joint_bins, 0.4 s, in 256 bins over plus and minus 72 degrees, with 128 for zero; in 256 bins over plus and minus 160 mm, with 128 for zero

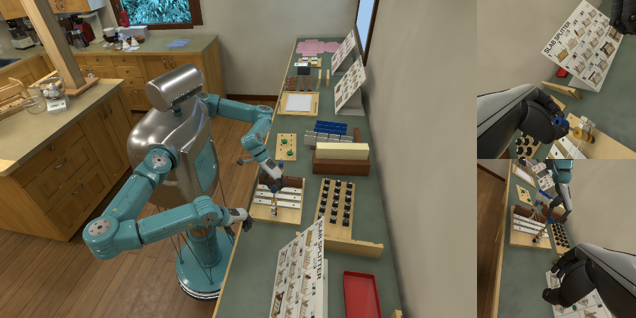R joints 63 95 -59 132 96 -50 -9, 358 -309 1074, 0 0 -100, 71 70 0, 33, tips 15 23 124, 22 70 125, 4 71 125. L joints 81 9 -79 106 44 -88 66, 445 -68 1061, 1 0 -100, -91 41 0, 12, tips 16 -31 124, 22 -58 125, 4 -59 126. Torso joints 370. Base. Camera 581 -870 1893, -25 73 -63, 96 25 -9

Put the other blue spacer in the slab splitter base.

128 128 128 128 128 128 128 86 128 128 128 128 128 128 128 128 128 127 128 127 128 127 129 128 0 128 128 128 128 128 128 128 128 128 128 128 128 128
